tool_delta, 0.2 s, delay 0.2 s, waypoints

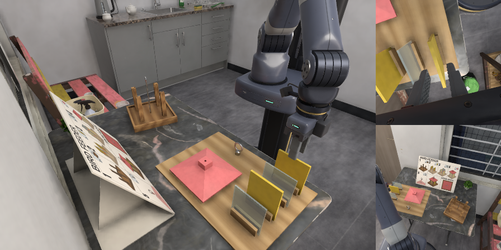R 274 398 442, 0 100 1, 78 0 62, 30. Base. Camera 545, -2 57 82, 100 4 0

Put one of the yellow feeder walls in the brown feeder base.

R499501503500500500500 B500500500
